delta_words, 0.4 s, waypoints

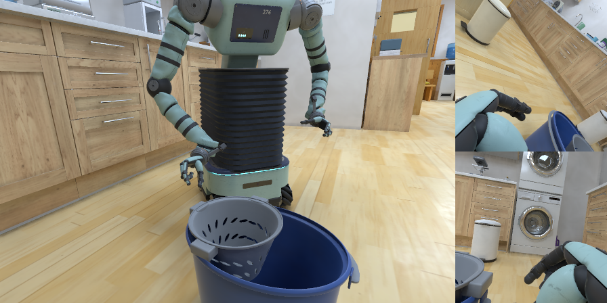R -110 289 673, 19 64 -75, -72 -43 -55, 17, tips 13 18 104, 13 58 105, 5 37 61. L 325 173 909, -75 7 -66, -65 -28 71, 81, tips 13 10 103, 18 -89 104, 3 -89 105. Camera 599, -1 28 96, 100 3 0

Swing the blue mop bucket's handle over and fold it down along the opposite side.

R right 62 down 38 near 16 tipaway 5 cw 7 tipleft 20 close 3t499501501i499501500m500500501 L right 0
